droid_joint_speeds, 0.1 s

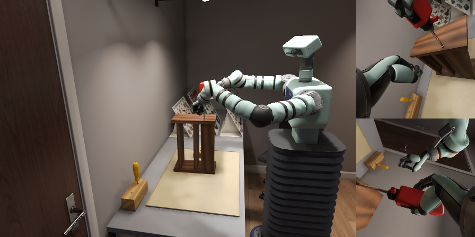R joints 89 28 -59 103 53 -88 34, 531 75 500, 83 -21 -51, 34 93 16, 33, tips -4 16 102, 18 59 105, 5 64 105. L joints 70 61 -47 91 108 -79 26, 556 200 408, 4 -3 -100, -77 64 -5, 0, tips 29 -54 86, 17 -35 53, 5 -33 53. Torso joints 372. Base. Camera 370 1484 821, 21 -93 -31, -98 -21 -4

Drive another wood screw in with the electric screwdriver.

[-0.06, 0.03, -0.02, 0.03, -0.06, 0.05, -0.01, 0.78, 0.000, 0.000, 0.000, 0.000, 0.000, 0.000, 0.000, 0.000, 0.000, 0.01, -0.01, -0.01, -0.01, 0.00, 0.00, 0.00, 1.00, 0.000, 0.000, 0.000, 0.000, 0.000, 0.000, 0.000, 0.000, 0.000, 0.000, 0.000, 0.000, 0.00]
